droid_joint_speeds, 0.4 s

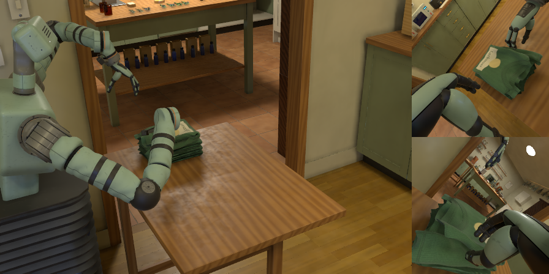R joints 51 44 -29 113 95 -72 9, 499 -52 120, 11 29 -95, 35 88 31, 26, tips 12 20 104, 18 59 106, 4 59 105. L joints 115 82 -79 129 123 -87 87, 419 162 241, -25 -1 -97, -94 24 24, 81, tips 13 11 103, 18 -89 104, 3 -90 105. Torso joints 188. Base. Camera -25 -1516 903, 38 81 -45, 90 -44 -5

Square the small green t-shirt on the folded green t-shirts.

[0.06, 0.05, -0.01, 0.05, -0.02, -0.05, 0.17, 0.67, 0.000, 0.000, 0.000, 0.000, 0.000, 0.000, 0.000, 0.000, 0.000, 0.00, 0.00, 0.00, 0.00, 0.00, 0.00, 0.00, 0.00, 0.000, 0.000, 0.000, 0.000, 0.000, 0.000, 0.000, 0.000, 0.000, 0.000, 0.000, 0.000, 0.000]
